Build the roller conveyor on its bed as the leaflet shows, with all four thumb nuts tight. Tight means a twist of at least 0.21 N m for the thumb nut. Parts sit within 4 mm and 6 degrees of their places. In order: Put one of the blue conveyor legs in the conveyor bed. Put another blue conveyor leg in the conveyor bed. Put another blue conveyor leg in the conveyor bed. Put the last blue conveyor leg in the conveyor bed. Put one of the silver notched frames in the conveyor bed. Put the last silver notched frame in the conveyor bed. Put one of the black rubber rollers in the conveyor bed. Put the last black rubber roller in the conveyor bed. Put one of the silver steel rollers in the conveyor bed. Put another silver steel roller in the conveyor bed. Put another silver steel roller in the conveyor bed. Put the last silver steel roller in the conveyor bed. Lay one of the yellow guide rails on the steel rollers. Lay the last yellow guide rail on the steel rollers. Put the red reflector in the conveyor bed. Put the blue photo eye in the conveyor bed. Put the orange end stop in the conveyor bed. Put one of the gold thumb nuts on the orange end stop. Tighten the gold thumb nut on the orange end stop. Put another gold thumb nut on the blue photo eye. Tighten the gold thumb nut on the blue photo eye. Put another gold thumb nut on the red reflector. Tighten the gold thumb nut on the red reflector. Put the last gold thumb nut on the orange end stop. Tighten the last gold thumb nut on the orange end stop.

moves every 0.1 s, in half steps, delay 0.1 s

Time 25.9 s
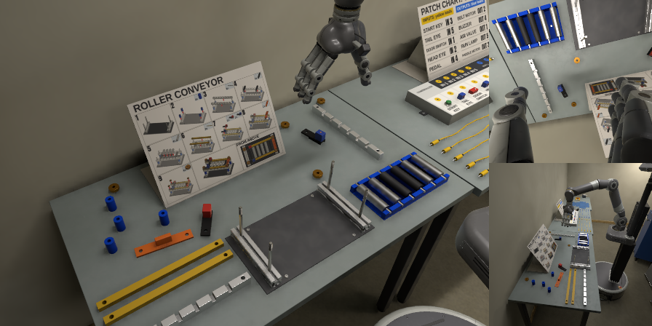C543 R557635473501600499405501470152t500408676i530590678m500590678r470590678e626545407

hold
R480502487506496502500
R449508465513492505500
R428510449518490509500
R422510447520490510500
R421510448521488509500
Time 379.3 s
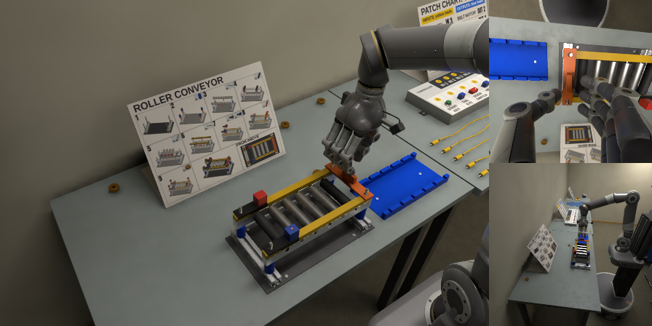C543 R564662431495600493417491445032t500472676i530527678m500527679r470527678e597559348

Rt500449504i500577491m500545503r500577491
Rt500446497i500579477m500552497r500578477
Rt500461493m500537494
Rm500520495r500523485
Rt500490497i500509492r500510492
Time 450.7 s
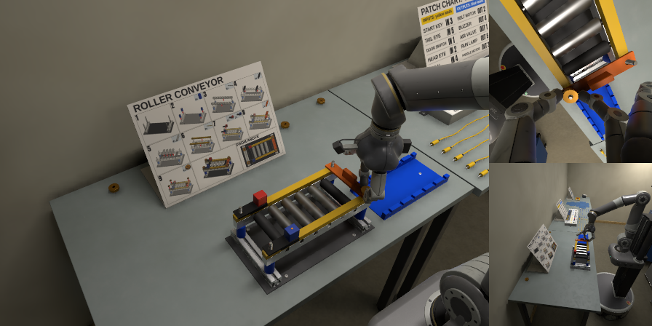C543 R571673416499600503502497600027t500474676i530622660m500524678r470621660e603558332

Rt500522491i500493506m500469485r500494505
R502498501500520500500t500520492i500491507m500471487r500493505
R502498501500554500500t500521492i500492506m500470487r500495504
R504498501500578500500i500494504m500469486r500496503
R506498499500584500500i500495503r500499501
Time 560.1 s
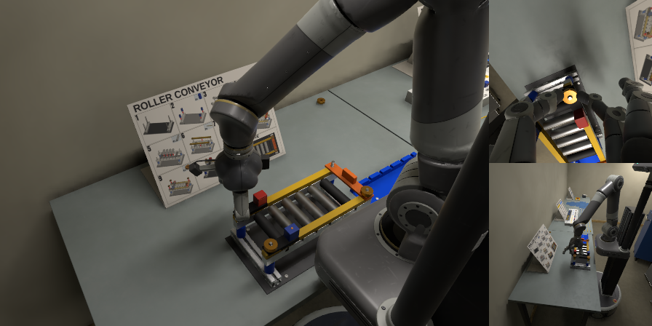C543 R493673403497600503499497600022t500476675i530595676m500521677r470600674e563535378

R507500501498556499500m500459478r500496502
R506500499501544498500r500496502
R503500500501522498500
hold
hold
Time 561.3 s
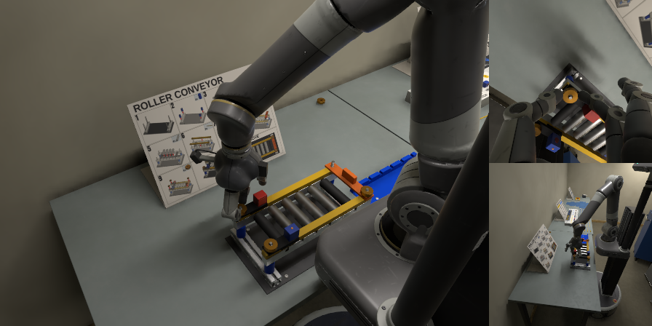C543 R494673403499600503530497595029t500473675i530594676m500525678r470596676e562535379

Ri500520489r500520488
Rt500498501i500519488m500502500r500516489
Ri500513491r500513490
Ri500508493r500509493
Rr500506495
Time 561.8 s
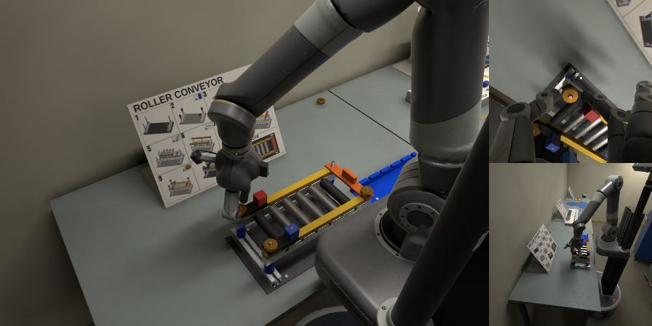C543 R494673403499600503529497596038t500468676i530622660m500530678r470620661e562535379

Ri500504496
Ri500503497
Rr500503497
R500500500500482500500
R501500498500452500500i500503497
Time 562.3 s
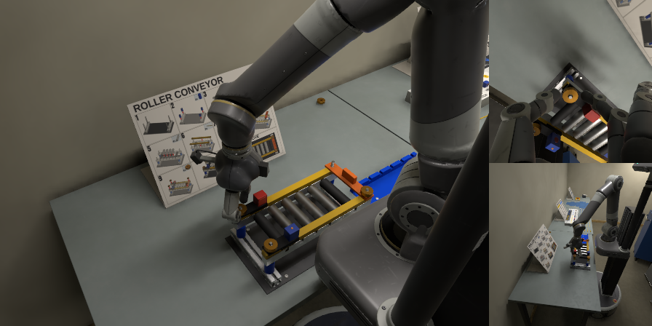C543 R494673403499600503527497596038t500468676i530620661m500530678r470622660e562535379

R503500500500432500500
R502500501500426500500i500503497
R499500502499426502500i500503497
R500500500499426502500i500506494
R503500500500426500500
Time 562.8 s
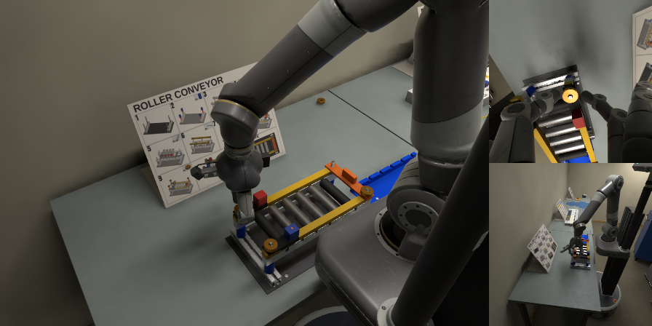C543 R494673403497600501463498593038t500468676i530617663m500530678r470622659e564535378

R502500501500424500500
R500500500500424500500
R500500500500426500500
R500498500500426500500
R502498501500426500500
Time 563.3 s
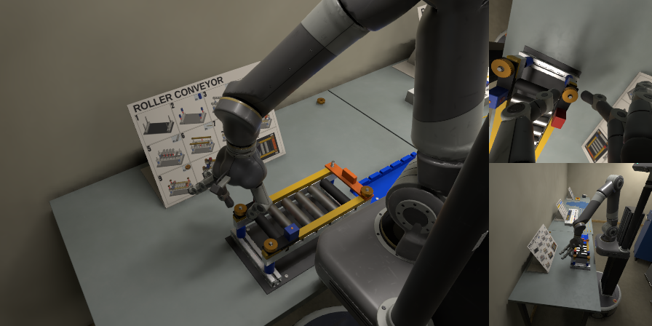C543 R495673402497600499410497544038t500468676i530619662m500530678r470622659e564535379

R502500501500444500500t500509500m500492500r500502498
R500500500500474500500t500512500m500488500
R500500500t500501500m500499500
Rt500507497i500504496m500490496r500501499
Rt500518492i500501499m500474488r500499501
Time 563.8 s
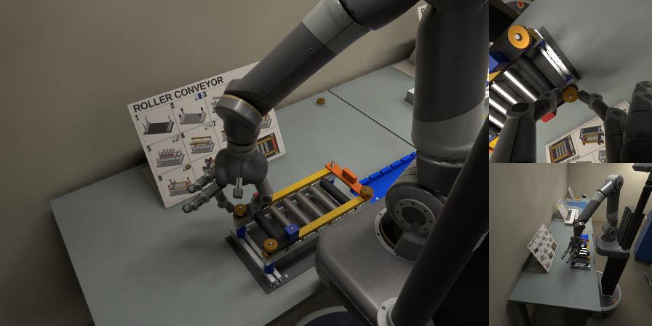C543 R495673402497600498401497512027t500474676i530619662m500524678r470621660e564535379

Rt500528487i500498502m500460479r500495504
R500498500500512500500t500528487i500495504m500460479r500493506
R500498500500536500500t500529487i500495504m500460479r500492506
R500498500500552500500i500494504r500493505
R499498502500556500500i500495503r500495503
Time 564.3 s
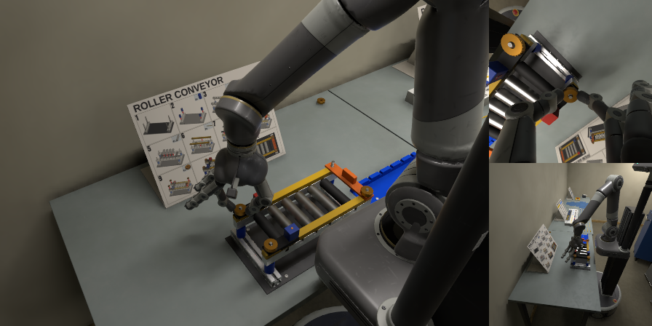C543 R495673402497600499406498535022t500476675i530611668m500522677r470610669e564535379

R499498502500558500500i500497502
R499498502500558500500
R502500507500558500500
R505500507500558500500
R503500505500558500500
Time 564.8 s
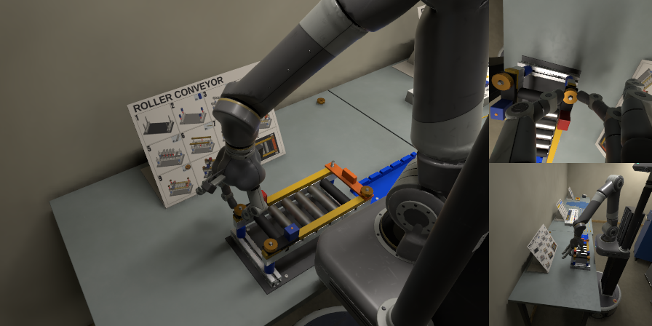C543 R494673402497600500437498578022t500476675i530605672m500522677r470603674e564535379

R500500503500558500500
R502500504501552498500
R506500505501542498500
R509500505500538500500
R509500505500538500500
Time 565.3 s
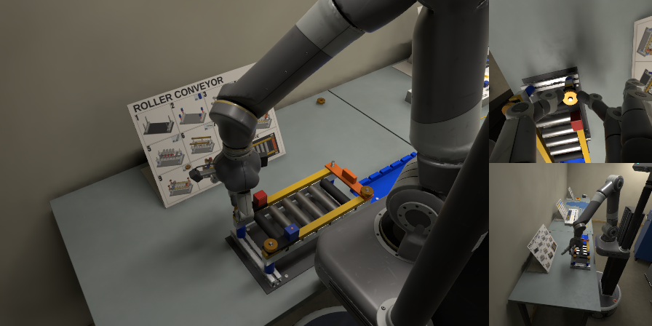C543 R493673402496600502477497597020t500477675i530605672m500520676r470602674e563535379

R513500503500536497500
R516500502500536497500
R517500501498536499500
R517500501498536499500
R517500501500536497500
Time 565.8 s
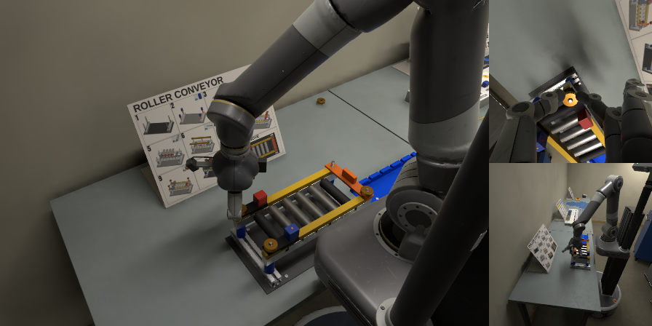C543 R492673403497600503510498599018t500478674i530606672m500519676r470602674e562535379

R516502500500536497500
R517504498500528497500
R519510495498514496500t500519492m500468483r500505497
hold
R521512493
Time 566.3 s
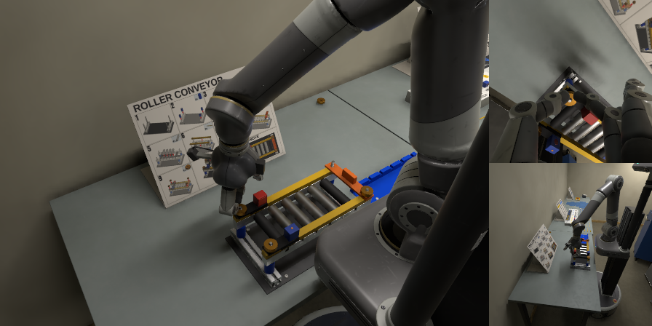C543 R492671404497600503529498596006t500486671i530606672m500515675r470605672e562535378

Rt500514494m500471484r500503498
Rt500511495i500505497m500474487r500503498
Rt500499500i500505496m500489495r500505496
Rt500487503i500511491m500508501r500514490
Rt500482505m500515503
Rt500480505i500513490m500517503
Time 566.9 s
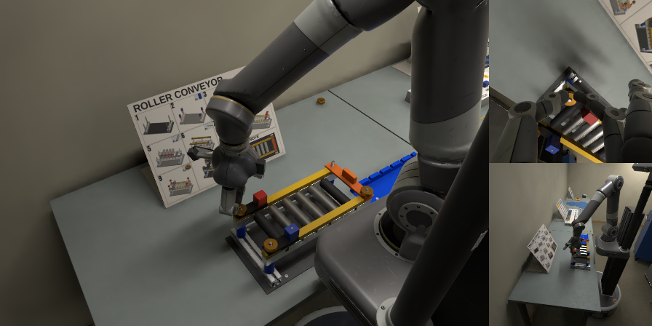C543 R493671404497600503529498596012t500483671i530613666m500518675r470612668e563535378

Rt500482505i500510492m500514503
Rt500492502m500504501r500505496
Rt500499500m500499500r500505496
Rt500503499r500505496
Rr500504496
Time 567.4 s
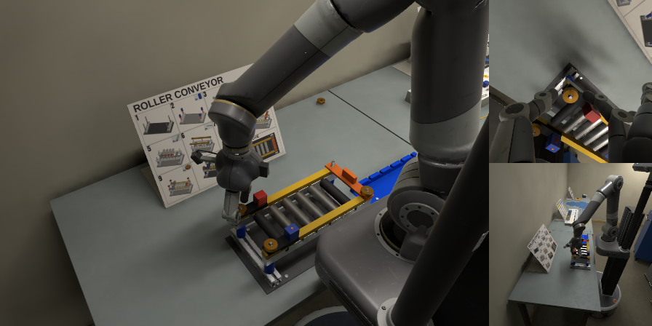C543 R494673403499600503530498595043t500465677i530624657m500531678r470621661e562535379

Rr500503497
Rm500499500
Rt500501500
R500486500t500499500m500501500
R499462502
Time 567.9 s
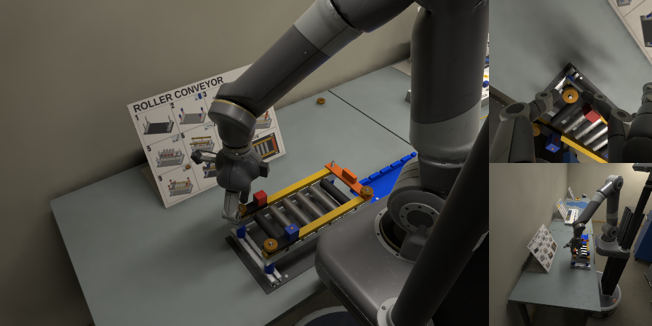C543 R494673403499600503529498596040t500467676i530624657m500530678r470624657e563535378

R500446500
R500442500
R518458522500486500500
R551482558500464500500
R575498582498450499500
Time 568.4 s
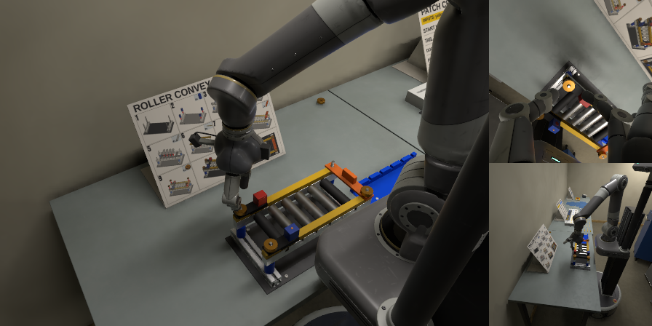C543 R497660407498600503521498598042t500466676i530624657m500531678r470624657e573533373

R582502590501446498500
R581500589501446498500
R581498589501446498500
R581498589501446498500
R576498588501446498500
